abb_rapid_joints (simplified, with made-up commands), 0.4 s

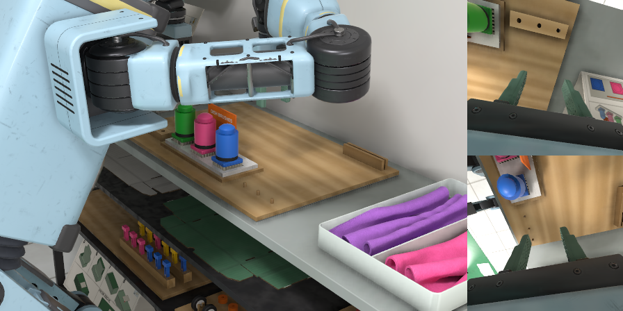R joints 123 42 -79 118 -81 100 -13, 434 -167 188, 0 0 -100, 100 -1 0, 50. L joints 131 55 -97 120 98 -89 64, 441 243 148, 0 0 -100, 1 100 0, 60. Torso joints 382. Base. Camera -385 -1217 612, 52 76 -38, 82 -57 0
T_ROB_R: MoveAbsJ [122.6,42.2,-79.4,117.5,-81.3,100.1,-13.1], v10, fine, tool0;
T_ROB_R: g_MoveTo 49.8;
T_ROB_L: MoveAbsJ [131.3,54.9,-97.1,119.6,97.7,-89.1,63.7], v10, fine, tool0;
T_ROB_L: g_MoveTo 60.0;
Set_torso [382.4];
Set_base [0.0,0.0,0.0];

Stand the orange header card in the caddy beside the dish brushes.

Stop;
